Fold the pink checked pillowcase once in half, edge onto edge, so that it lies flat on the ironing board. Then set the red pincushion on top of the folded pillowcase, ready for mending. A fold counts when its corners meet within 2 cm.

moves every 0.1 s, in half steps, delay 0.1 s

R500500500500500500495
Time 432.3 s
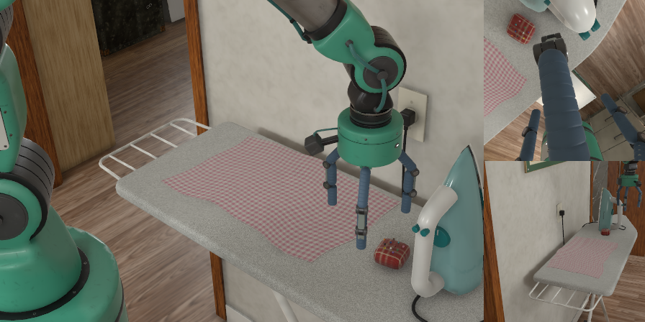C533 R546690505500600500572500431128e450533494

R494504506500492500500
R485512513500476500485
R475522523499460501500
R467530532499448501481
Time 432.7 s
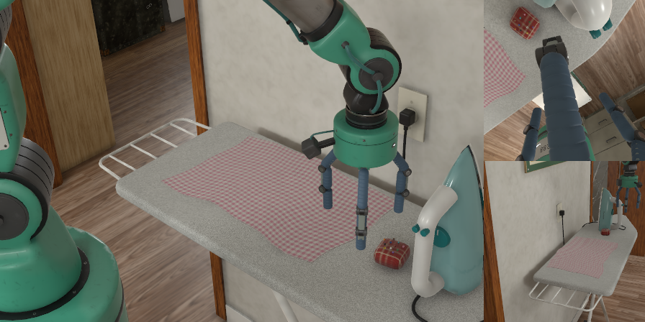C533 R543693508500600499583500444113e450533495

R461536537499440501500
R461536537499436501490
R460538539500436503500
R460538539500436503490
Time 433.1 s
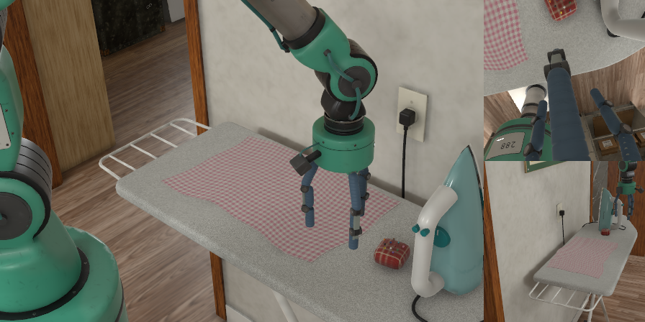C533 R535700515499600498598501483094e449534498

R458538537500438503500
R460540539500438503491
R461540537501436504500
R461540537501436504490
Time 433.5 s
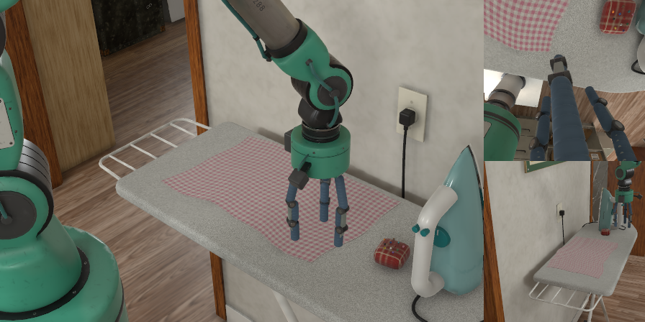C533 R525710525498600496593503537075e451536503

R458540537501438504500
R458540537501438504495
R467534532500446503500
R475528526500458503500
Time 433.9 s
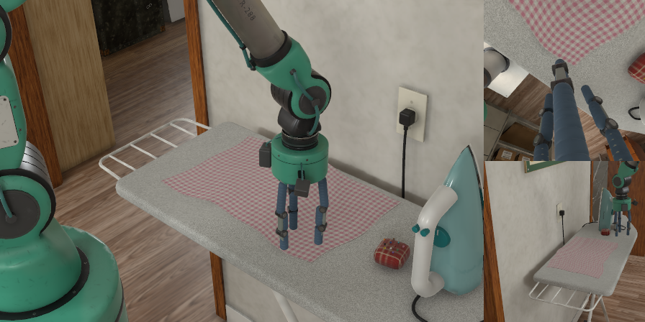C533 R518718532497600495570505571060e452538507

R482516516501474504500
R493506504501490501500
hold
hold
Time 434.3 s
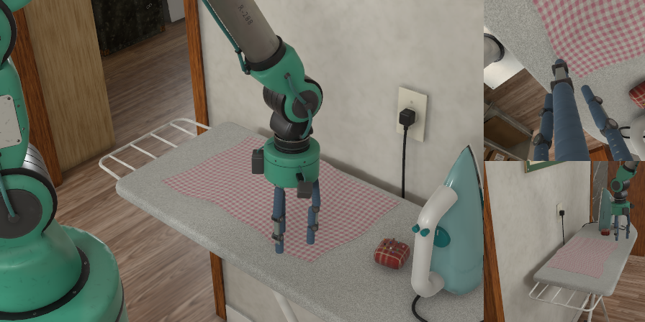C533 R515721535497600495558506581060e454540510

R500502500
R501510501
R501522501
R501530501
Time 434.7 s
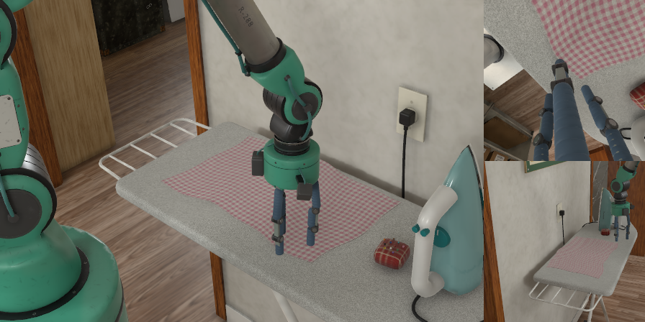C533 R515724535496600495558506581060e456541511

R500530503
R500526503
R500520500
R500516500
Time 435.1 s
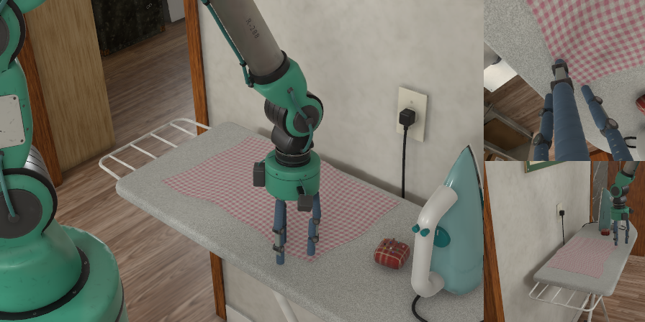C533 R515729535496600495558506581060e459544513

R500512500
R500506500
hold
hold
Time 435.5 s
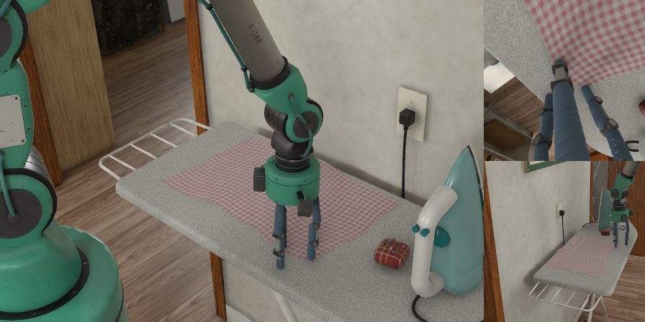C533 R515731535497600495558506581060e461545514

R500504500
R500506500
R500504500
hold
hold
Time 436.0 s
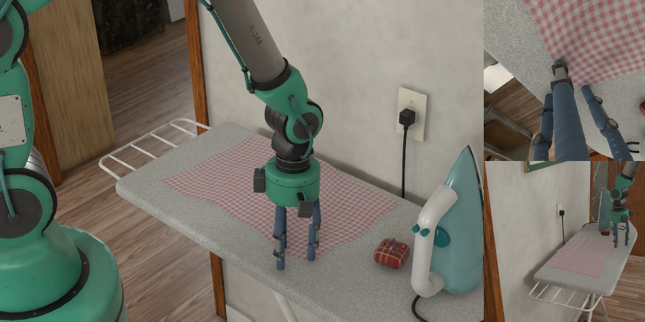C533 R515732535496600495558506581060e462546514

hold
R500504500
R500508500
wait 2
R497506503500502500488
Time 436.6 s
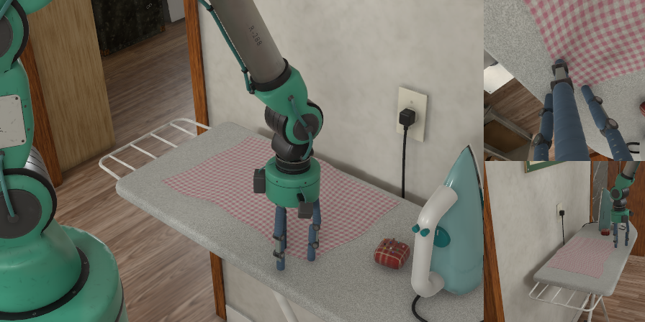C533 R515732535496600495558506581060e462546514

R494504509500502500476
R493504513
R493506516499498501464
R493506513
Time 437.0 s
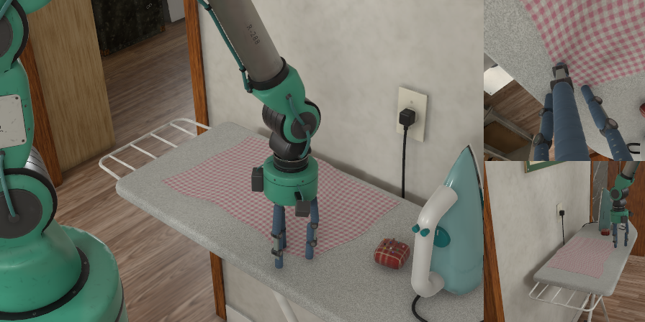C533 R514732538497600495558506581047e461546515

R490506513499500501464
R492508511
R492508511500500500482
R492510511
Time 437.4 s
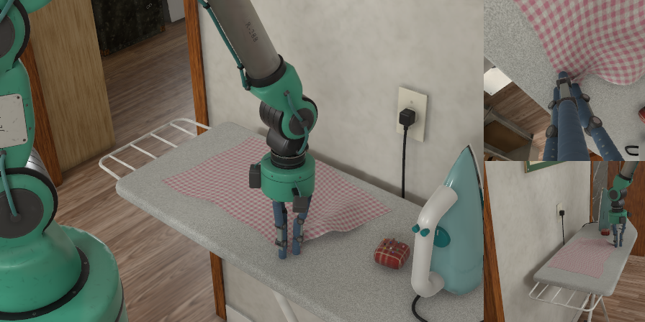C533 R513732540497600495558506581016e461546517

R493510510
R494510509
R496510504
hold
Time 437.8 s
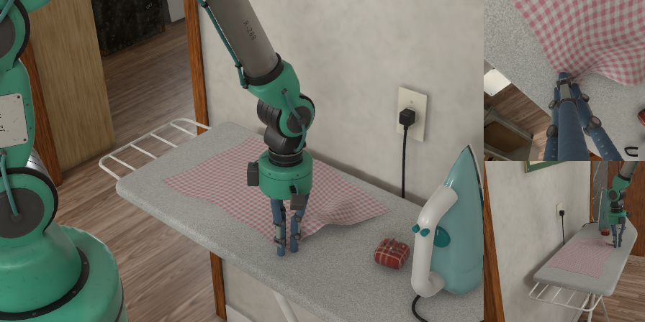C533 R512732541497600495558506581016e460546517

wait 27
R497508500
R497506500
hold
R497506500
hold
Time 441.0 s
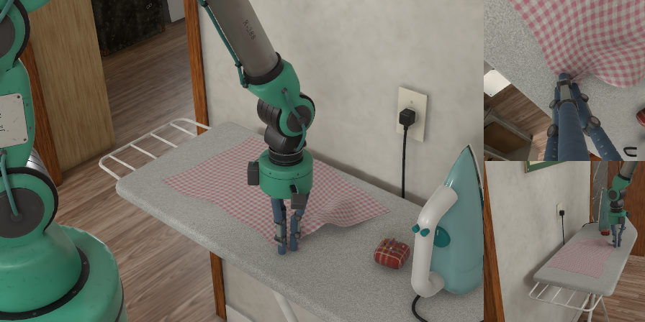C533 R512732542497600495558505581006e460546517

hold
hold
hold
hold
R500486506500500492500
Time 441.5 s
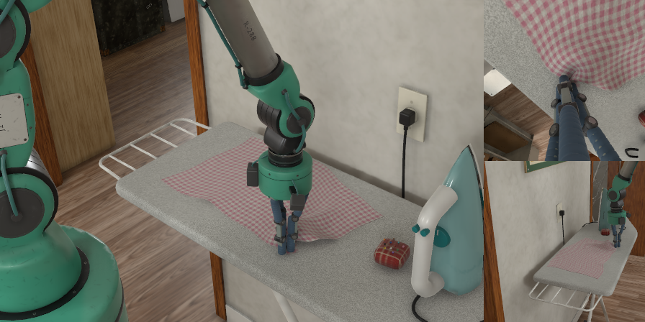C533 R512733542497600495558506581006e461546517

R502470516497502483500
R505454530491502478500
R511450541483504475500
R514452552478506473500
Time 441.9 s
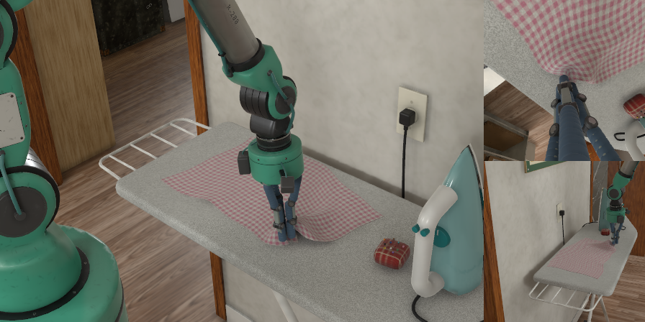C533 R513724547512599488560503580006e449542519

R517458561477506472500
R515474562475506471500
R512484565475504471500
R510490568477504469500
